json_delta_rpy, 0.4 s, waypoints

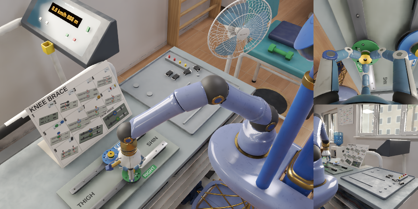R 368 441 55, 0 0 -100, 74 -67 0, 24, tips 0 -21 131, 16 9 132, -18 10 132. Base. Camera -133 888 1138, 44 -53 -72, -76 -65 1

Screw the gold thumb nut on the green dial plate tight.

{"arm": {"position": {"x": 0.0, "y": 0.1, "z": 0.8}, "rotation": {"roll": 0.0, "pitch": 0.0, "yaw": -4.8}, "grip": 0.07, "thumb": {"thumb_x": 0.0, "thumb_y": 7.5, "thumb_z": -4.4}, "index": {"index_x": -11.8, "index_y": -2.1, "index_z": -5.8}, "middle": {"middle_x": 10.0, "middle_y": -10.9, "middle_z": -8.0}}, "base": {"forward": -0.1, "left": 0.0, "turn_left": 0.0}}
